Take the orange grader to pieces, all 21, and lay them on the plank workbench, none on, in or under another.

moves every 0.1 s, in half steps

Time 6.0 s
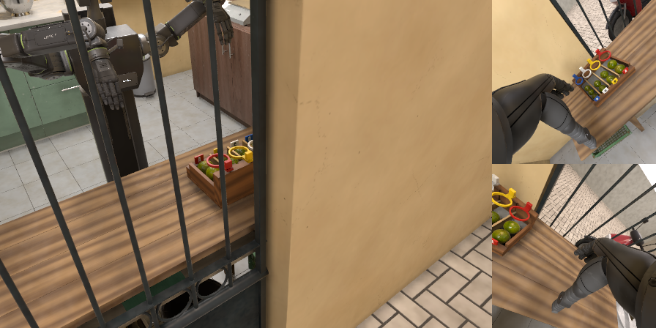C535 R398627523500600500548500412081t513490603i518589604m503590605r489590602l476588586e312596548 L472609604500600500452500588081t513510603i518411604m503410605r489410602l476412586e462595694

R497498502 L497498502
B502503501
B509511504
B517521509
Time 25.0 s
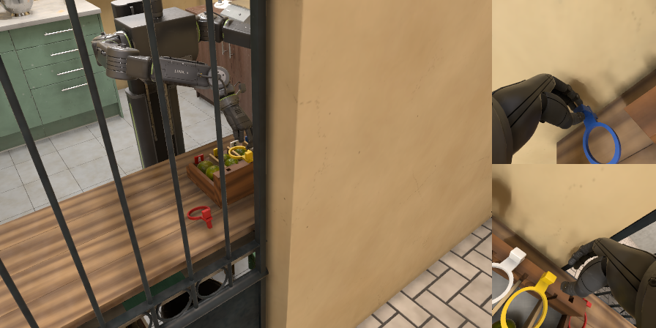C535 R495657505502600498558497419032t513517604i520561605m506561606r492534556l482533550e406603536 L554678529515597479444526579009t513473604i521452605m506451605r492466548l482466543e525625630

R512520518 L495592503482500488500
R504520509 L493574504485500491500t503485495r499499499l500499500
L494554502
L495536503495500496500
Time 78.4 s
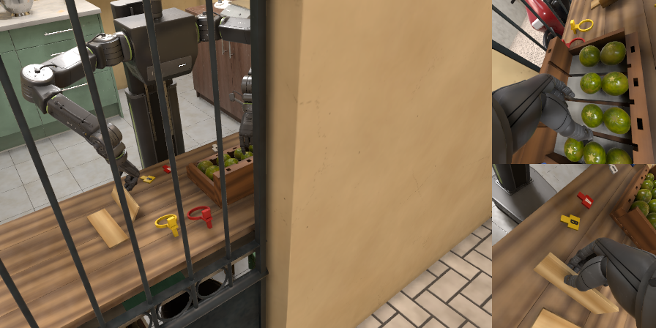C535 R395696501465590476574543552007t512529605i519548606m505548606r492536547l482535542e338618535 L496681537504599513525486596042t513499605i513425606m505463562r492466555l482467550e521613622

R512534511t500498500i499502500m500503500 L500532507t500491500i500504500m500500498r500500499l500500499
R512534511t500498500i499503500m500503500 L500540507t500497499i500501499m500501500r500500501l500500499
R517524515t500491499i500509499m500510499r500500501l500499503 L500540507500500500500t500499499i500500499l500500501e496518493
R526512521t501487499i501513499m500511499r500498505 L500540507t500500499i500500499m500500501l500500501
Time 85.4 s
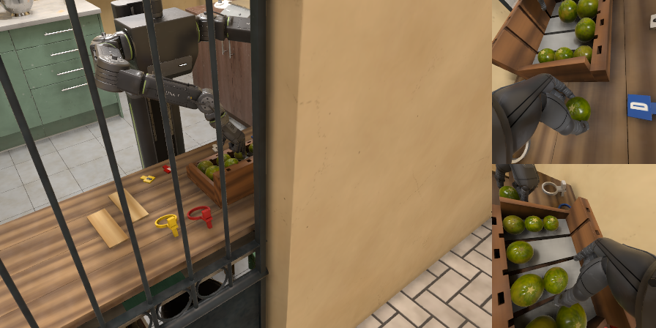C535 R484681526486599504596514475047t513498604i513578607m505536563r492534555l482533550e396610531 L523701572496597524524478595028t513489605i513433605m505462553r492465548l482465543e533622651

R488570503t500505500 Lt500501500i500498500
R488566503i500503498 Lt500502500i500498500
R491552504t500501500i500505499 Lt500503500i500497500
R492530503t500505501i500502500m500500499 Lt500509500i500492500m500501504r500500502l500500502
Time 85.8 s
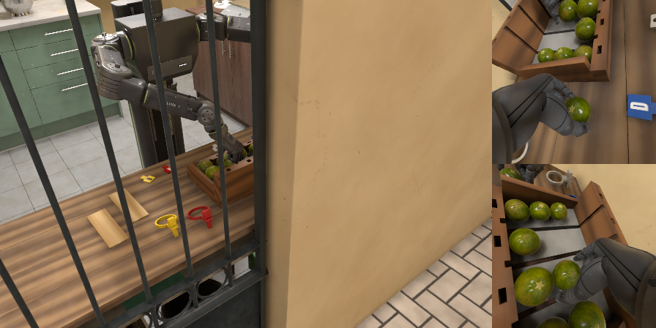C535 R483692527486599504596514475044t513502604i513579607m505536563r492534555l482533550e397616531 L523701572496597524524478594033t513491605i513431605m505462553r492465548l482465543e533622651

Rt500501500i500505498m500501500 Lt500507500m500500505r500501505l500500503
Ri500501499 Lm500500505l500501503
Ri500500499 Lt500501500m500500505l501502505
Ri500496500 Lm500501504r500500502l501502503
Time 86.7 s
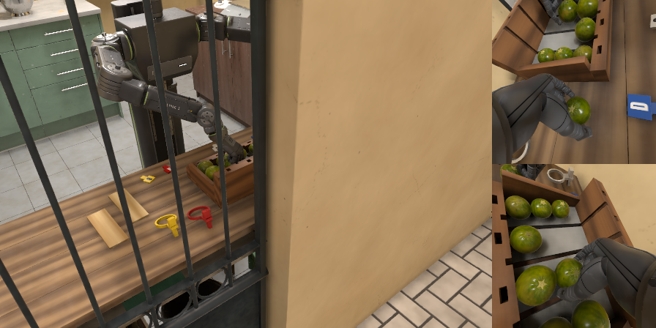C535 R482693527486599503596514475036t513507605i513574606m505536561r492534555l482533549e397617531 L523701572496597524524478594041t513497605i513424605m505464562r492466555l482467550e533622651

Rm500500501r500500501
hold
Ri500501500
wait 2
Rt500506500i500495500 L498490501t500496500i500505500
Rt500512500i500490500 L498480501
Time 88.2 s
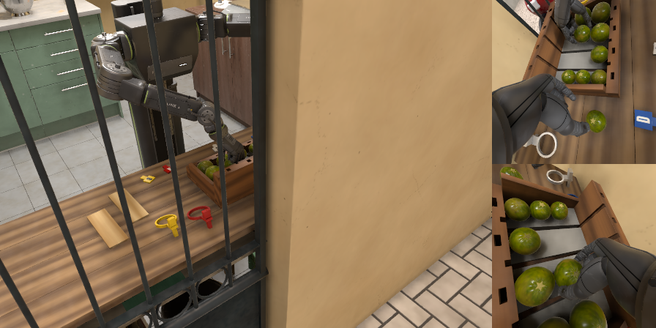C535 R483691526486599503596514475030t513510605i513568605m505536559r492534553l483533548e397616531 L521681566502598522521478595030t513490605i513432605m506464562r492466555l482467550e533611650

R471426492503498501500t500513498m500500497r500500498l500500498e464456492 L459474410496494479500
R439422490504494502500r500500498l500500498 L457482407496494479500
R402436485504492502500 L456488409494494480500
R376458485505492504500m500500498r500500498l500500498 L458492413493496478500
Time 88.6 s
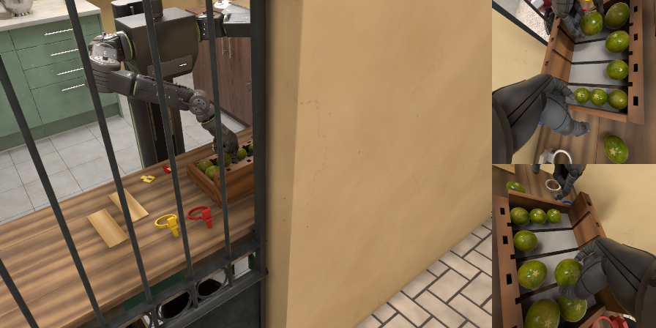C535 R476679525486599504596515478029t513511604i513568605m505536556r492533551l483533545e388609529 L515677551513597520515478596031t513490605i513431605m505464563r492466555l482467550e528608635

R360476483505492504500 L463504424493496478500
R353486483506492506500e369498496 L471518440493496478500
R353496483506492506500t501513499m500501498r499501498l500501499e370502505 L484530465494494480500
R357508485506492506500e377510512 L497536488494494483500
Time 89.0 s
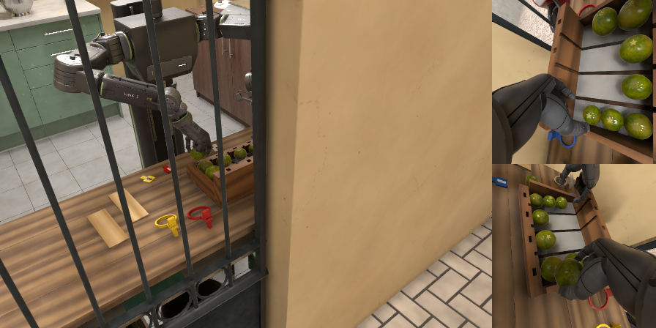C535 R453676521484598506597517482029t513511604i513568605m505537554r492534549l482533544e366607528 L510679540524595518510479597031t513490605i513431605m505464563r492466555l482467550e521608624

R373536487506492506500e395524515 L503534501496496486500
R394564490506492506500e423534514 L504526507
R427588494506492506500e466540506 L503516505
R457594497506492506500e493538500
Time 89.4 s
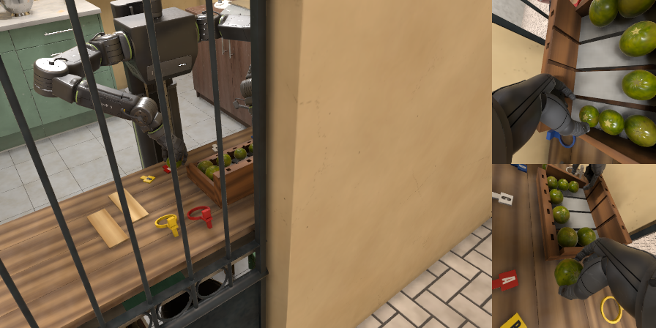C535 R434685519481598508597520487030t513511605i513568605m505537553r491534548l482534543e351612530 L511684540529594517507480598031t513490605i513431605m505464563r492466555l482467550e521609622

R481588500505492504500e517536494
R494574502504492502500
R499554503
R498538504
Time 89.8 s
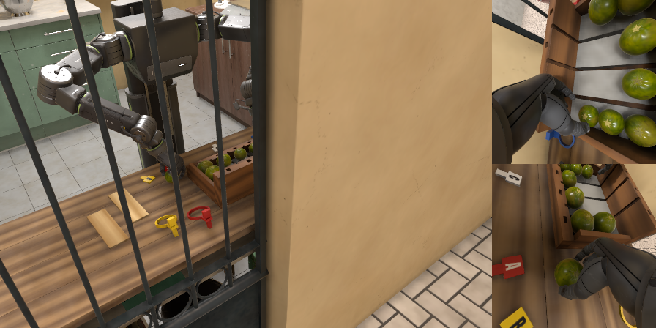C535 R432698519479597510597522492030t513511605i513568605m505537553r491534548l482534543e353617529 L511684540529594517507480598031t513490605i513431605m505464563r492466555l482467550e521609622

R499522503
hold
R499502503
hold
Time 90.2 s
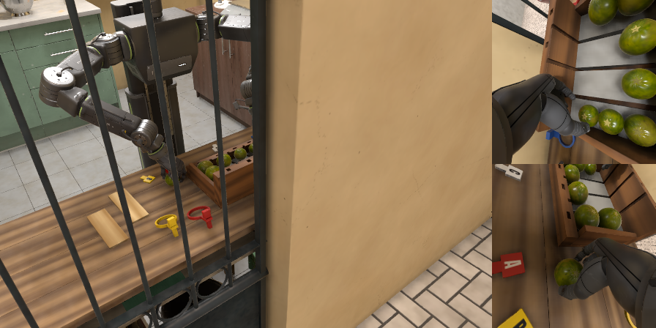C535 R432700519479597510597522492030t513511605i513568605m505537553r491534548l482534543e354618529 L511684540529594517507480598031t513490605i513431605m505464563r492466555l482467550e521609622

hold
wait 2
L502500503
hold
hold
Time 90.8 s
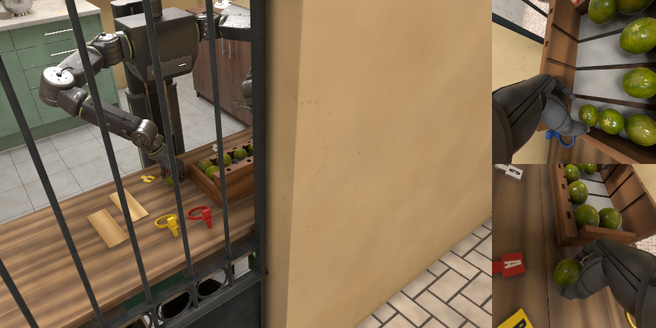C535 R432700519479597510597522492030t513511605i513568605m505537553r491534548l482534543e354618529 L511684540529594517507480598031t513490605i513431605m505464563r492466555l482467550e521610622

hold
hold
R499498503
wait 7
Rt500509499i500492500r500501500l500501500 L502508503
Rt500503500i500498500l500501500 L505520504498502501500
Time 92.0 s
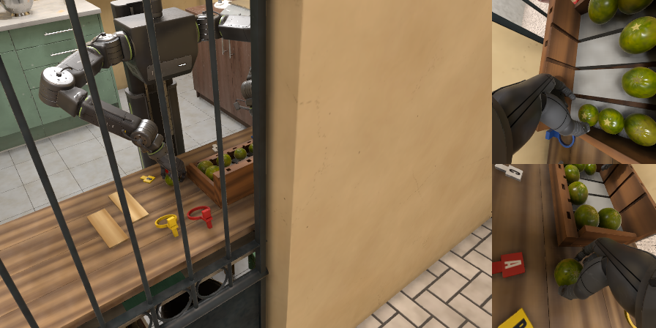C535 R432700519479597510597522492030t513511605i513568605m505537553r491535548l482535543e354618529 L512685540529594517507480598031t513490605i513431605m505464563r492466555l482467550e521610622

Rt500499500i500501500r500499500l500499500 L509534506
Rt500498500r500499500l500499500 L511540510
Rt500498500i500501500 L511536510
Rt500498500i500502500 L508528509
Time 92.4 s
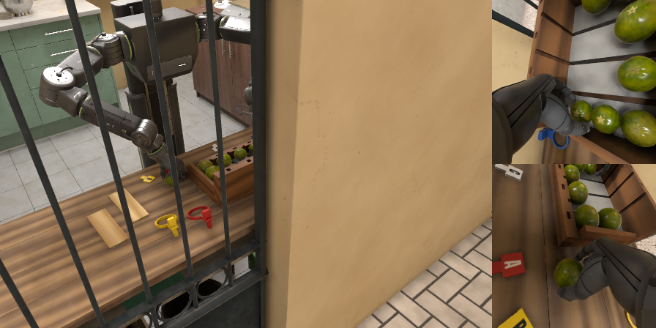C535 R432700519479597510597522492034t513508605i513570605m505537553r492534548l482534543e354618529 L513691541529594516508481598031t513490605i513431605m505464563r492466555l482467550e521613623

Rt500494500i500506500m500500502r500500501l501500501 L505516504
Rt500491500i500509500m500500505r500500503l501499503
Rt499493500i500507500r500499503
Ri500503500m500500505r500500505l500499505 L499500503
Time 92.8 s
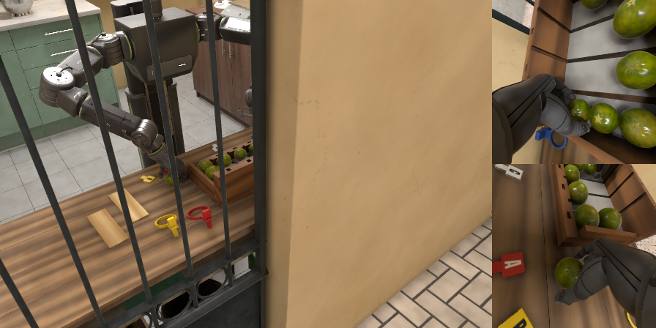C535 R432700519479597510597522492046t513500605i513579605m505537558r492533551l482533546e354618529 L514693541529594516508481598031t513490605i513431605m505464563r492466555l482467550e522615623

Rm500500504
Rm500499504
Rr500500502
Rl500500501
R502498503m500500501
hold
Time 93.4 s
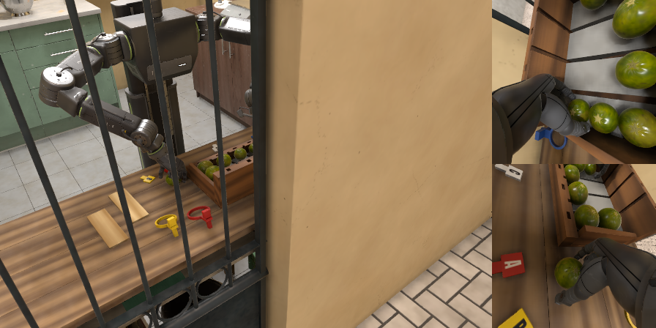C535 R432700519479597510597522492046t512499605i513579605m505536562r492533555l482533550e354618529 L514693541529594516508481598031t513490605i513431605m505464563r492466555l482467550e522615623

hold
hold
Rm500501501
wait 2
R499494503 Lt500494500i500506500
R499484503 Lt500489500i500511500
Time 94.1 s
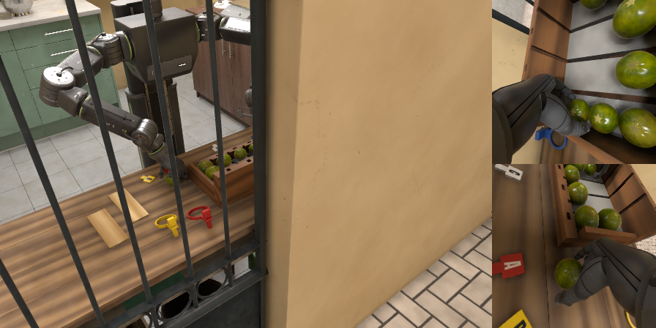C535 R432700519479597510597522492046t512499605i513579605m505537563r492533555l482533550e354618529 L514693541529594516508481598029t513490605i513432605m505464563r492466555l482467550e522615623

R499468503 Lt500488500i500512500
R499452503498502501500m500499500 Lt500498500i500501500m500500499
R501434502498506501500 Lt501495499i501505499m500500498r500500499l500500499
R506420501498510501500 L499498503t501490498i501510498m500500497r500500497l500500498
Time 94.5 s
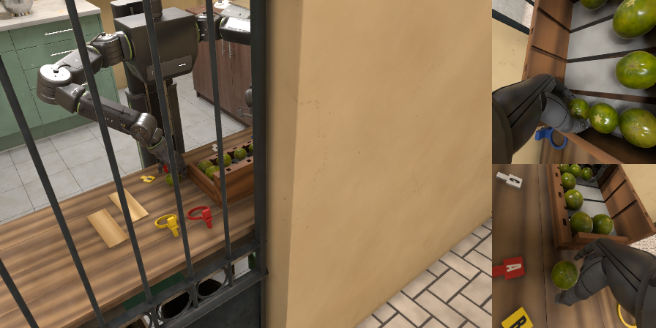C535 R432694519479597510597522491046t512499605i513579605m505537563r492533555l482533550e352616530 L514693541529594516508481598023t512485605i513437606m505464562r492466555l482467550e522615623

R519414497497514502500m500500499 L498492501t501489498i501511498m500500497l501500498
R536418496497514502500e524458496 L496482500t501486497i501513497m500500497l501499498
R558434491497514502500 L492464498i501514497m500500497r500500498l501499498
R578452488497514502500 L490446499r500500498l500500498
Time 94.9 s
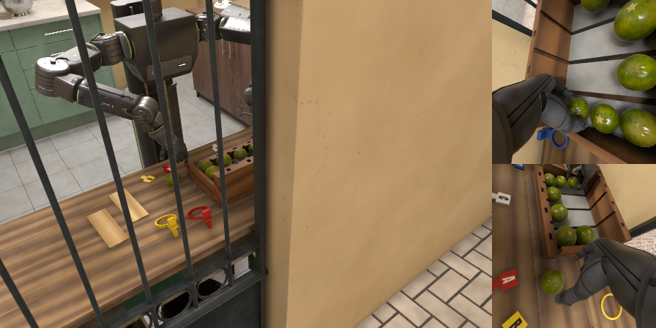C535 R437681518479597510596523483046t512499605i513579605m505537562r492533555l482533550e354610529 L513691541529594516508481598021t513484605i513438605m505463558r492466552l483466547e522614623

R590470485497514502500 L503422512501500502500m500500497r500500498l500500498e507454519
R595478484497514502500 L522412531502500503500
R596484483497514502500 L552434559503498505500t500488498m500500498r500500498l500500498
R597486485496516500500 L574472585m500500498r500500498
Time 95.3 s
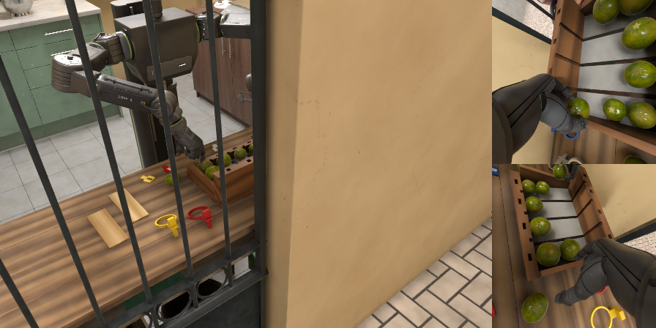C535 R452677515478597510594524476046t512499605i513579605m505537562r492533555l482533550e369607528 L516678545528595517508481598021t513484604i512438605m505463555r492466550l482466545e524606629

R596488486496516500500 L589510602503498505500
R590494485496516500500 L594532606503500505500e538516597
R575506487496514500500 L590546604503500505500m500499499r500499499l500499499e531524589
R556520490496514500500 L582556595503500505500e523524576
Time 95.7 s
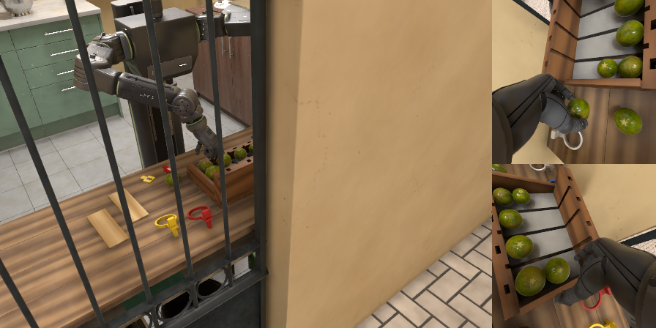C535 R465675513478597511591525468046t512499605i513579605m505537562r492533555l482533550e384608528 L529681559525595518508480598021t513484605i512438605m505463554r492467548l482467544e531608645

R528530496496512500500 L564568578503498505500
R508538502497512499500 L547576555503498505500
R497532502497508499500 L529576534r499499499l500499500
R494526502 L514570517504498502500
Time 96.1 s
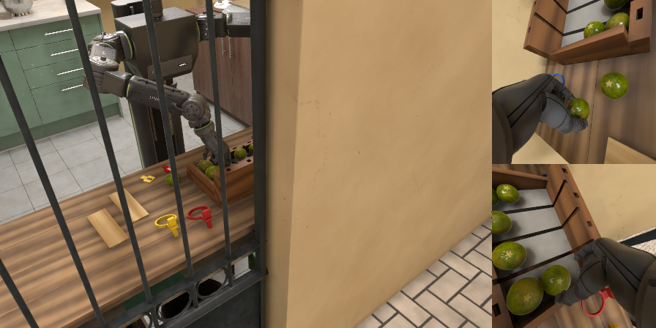C535 R471681512478597511589525461046t512499605i513579605m505537562r492533555l482533550e389610529 L540694571522596520508478597021t513484605i512438605m505462553r492465548l482465543e533614652

L504554509
L500538504
R497502502 L498520501
L498508501
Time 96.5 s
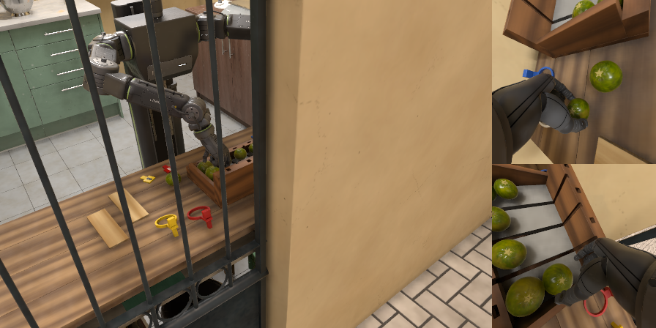C535 R470683512478597510588524460046t512499605i513579605m505537562r492533555l482533550e389611529 L541701572521595521508477597021t513484605i512438605m505462553r491465547l482465543e533618651

hold
hold
R498498501 Lt499487498r500499500
hold
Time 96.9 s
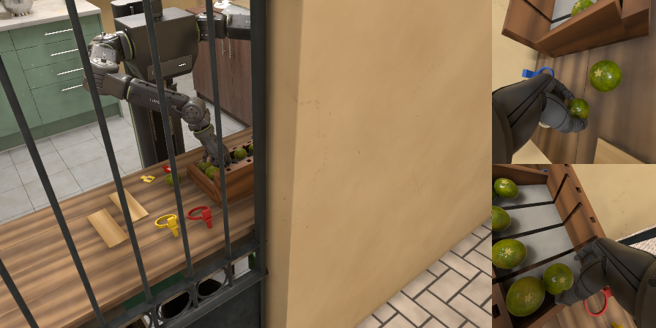C535 R470683512478597510588524460046t512499605i513579605m505537562r492533555l482533550e389611529 L541702572521595521508477597021t512484605i512438605m505462553r491465547l482465543e533618651

hold
L496500500
R496498500 Lt502487497
hold
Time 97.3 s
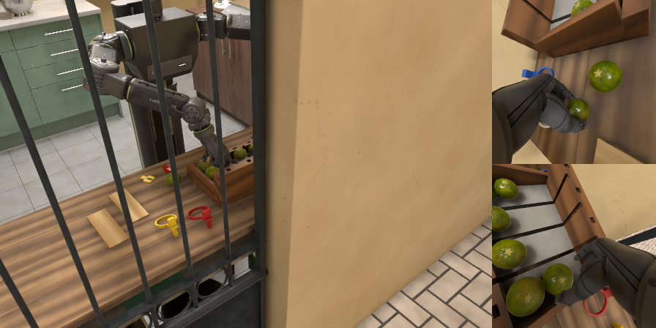C535 R470683512478597510588524460046t512499605i513579605m505537562r492533555l482533550e389611529 L541702572521595521508477597021t511484605i512438605m505462553r491464547l482465543e533618651

hold
R498498501
hold
R498500501 L498500501498500501500t502490499i502509499
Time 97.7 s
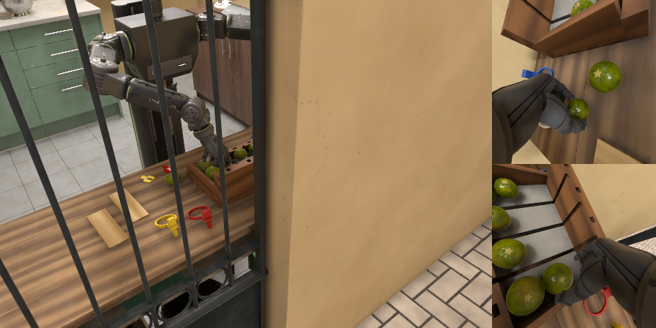C535 R470683512478597510588524460046t512499605i513579605m505537562r492533555l482533550e388611529 L541702572521595521508477597021t511484604i512438605m505462553r491464547l482465543e533618651

R497510502e504498502 Lt501497500i501503500
R495522503e506508501 Lt500501500i500499500
R492534505e503512501 Lt500501500i499499500
R490540506 Lt500501500i499498500
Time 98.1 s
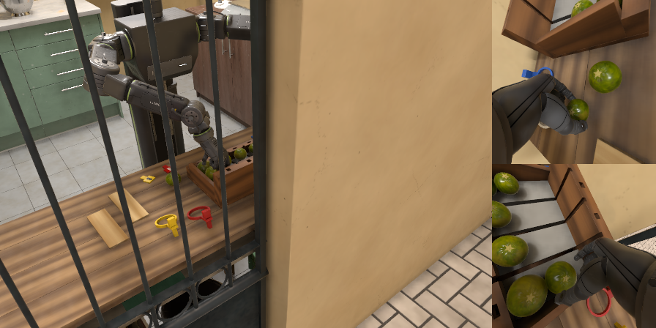C535 R469686512478597510588524460046t512499605i513579605m505537562r492533555l482533550e389611529 L541702572521596520508478597025t511487604i512437605m505462553r491464547l482465543e533618651

R490536506 Lt500502500i500498500
R491530504 Lt500505500i500494500m500500501r500501501l500501501
Lt501508500i500492500m500501505r500501504l500500502
Li500493500m500500505r500501503l500501503
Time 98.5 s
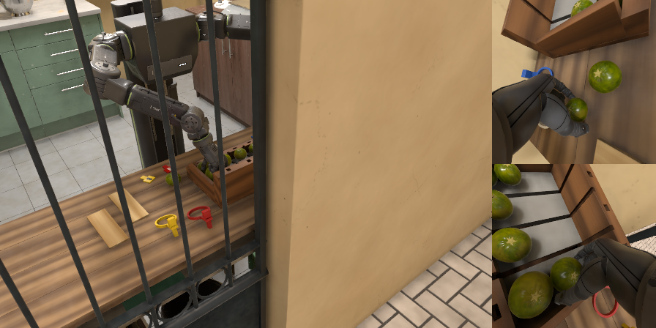C535 R468691513478597510588524460046t512499605i513579605m505537562r492533555l482533550e389614529 L541702572521596520508478597034t511492605i512430605m505463556r491465550l481465545e533618651

Lt502503500i501496500m500500505r500501505
Lt501501500m500500505r500501504l501502504
Lr500501504
Lr500500502
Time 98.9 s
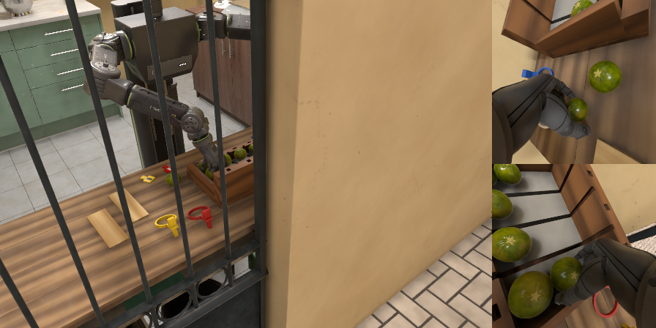C535 R468691513478597510588524460046t512499605i513579605m505537562r492533555l482533550e389614529 L541702572521596520508478597037t512495604i513427605m505463562r492466554l482467549e533618651

Rt500505500i500494500 L498494501t500499500m500500501r500500502l500500502
Rt500510500i500489500 L498486501t500494500i500505500r500499500l500500501
Rt500511500i500488500 L497474502t500498500i500502500r500500501
Rt500510500i500495500 L496460500t500498500i500502500
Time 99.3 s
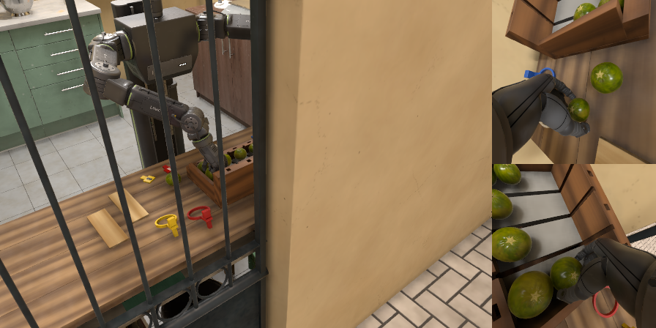C535 R468691513478597510588524460036t512505605i512572605m505537562r492533555l482533550e389614529 L541700572521596520508478597032t512491605i513430605m505463562r492466555l482467550e533617651

Rt500501500 L492444498t500493500i500506500m500500499r500500499l500500499
Rt501505500i501492500m500500499r500501499l501501499 L486430493t500499500i500502500m500500501r500500499l501500500
R498496501t501510500i501487499m500500497r500500497l501500498 L473424484499500503500t500494500i500506500m500500499e498464497
R501490502i501488499l501500498 L461426473t500502500i500497500m500500501r500500501l500500501
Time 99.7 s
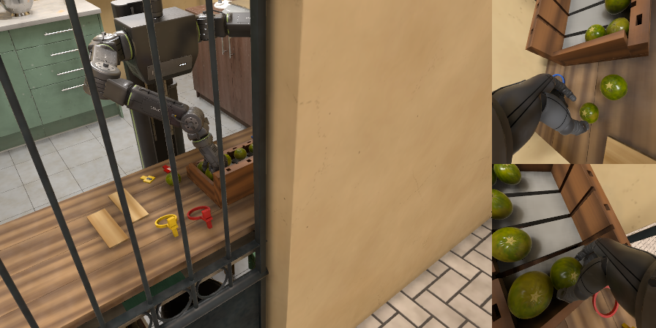C535 R468691513478597510588524460035t512506605i513570605m505537560r492534553l482533549e389614529 L538689570520596520508478597026t512487605i513435606m505463562r492466555l483467550e533613653

R503476501t501512499i501487499m500500497r500500498l501500498 L445436462t500502500i500497500
R506460498t501513499m500500497r500500498l501500498 L433450455499500503500
R501438494r500500498l500500498 L424466449
R490414492501496497500m500500497r500500498l500500498 L422476446498500504500e483486440
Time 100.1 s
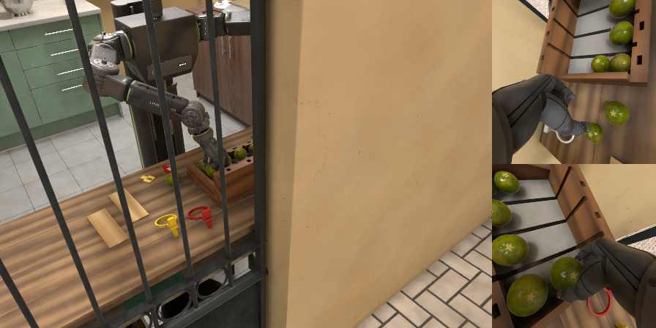C535 R469686512478597510588524460034t513506605i513570605m505537557r492534551l483533546e388612529 L529682564519596520508478597030t512490605i513431606m505463563r492466556l482467550e532608648

R466412484502492496500 L419482445
R433432470503490498500m500500498r500500498l500500498e429476493 L418486446
R406470458503490498500e421494492 L419486448498500501500
R395512451503490498500m500501498r500501498l500501499e415516493 L421488448498498504500
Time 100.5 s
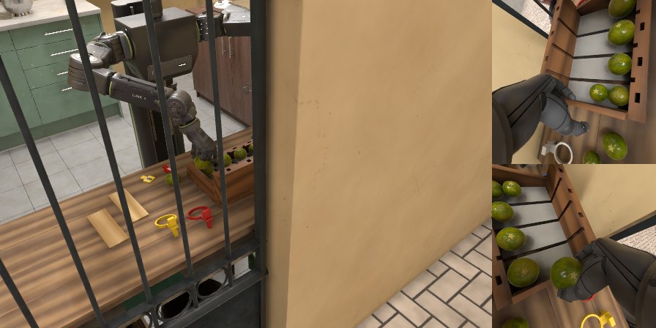C535 R459675507479597510591523465034t513507605i513570605m505537554r492534549l482533544e378607528 L515679554518597519508479597030t512490605i513431606m505463563r492466556l482467550e528607638

R403546456503490498500e426532495 L433498455
R421572465504490500500e448544498 L447512465
R444584476504490500500e473550498 L467526478497500502500
R465586487504492500500t500512499r500501499l500501499e492548498 L483534492497500502500
